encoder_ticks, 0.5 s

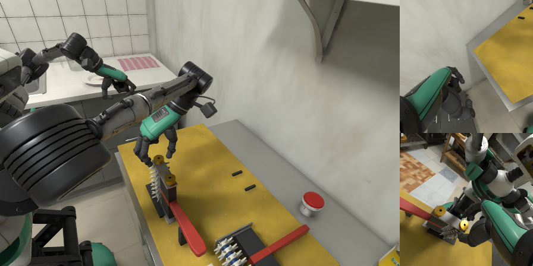R joints 149 22 -135 78 161 -113 -140, 430 -154 218, 0 0 -100, -100 3 0, 38, tips 15 20 124, 24 74 125, 6 73 125, -10 40 66, -21 39 59. L joints 127 74 -83 131 87 -90 57, 418 218 210, 0 0 -100, -100 0 0, 28, tips 16 -17 107, 16 -77 107, 6 -44 74, -10 -40 66, -22 -39 60. Torso joints 213. Base. Camera 298 -565 613, 42 69 -59, 87 -49 6
3740,2301,515,2938,3879,757,455,38,15,20,124,24,74,125,6,73,125,-10,40,66,-21,39,59,3494,2891,1105,3542,3038,1022,2697,28,16,-17,107,16,-77,107,6,-44,74,-10,-40,66,-22,-39,60,213,0,0,2048

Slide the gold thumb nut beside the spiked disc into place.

3738,2301,516,2936,3878,757,455,27,15,26,124,24,68,125,6,68,125,-10,40,66,-21,39,59,3494,2891,1105,3543,3037,1022,2697,28,16,-18,107,16,-76,108,6,-44,74,-10,-40,65,-21,-39,60,213,0,0,2048
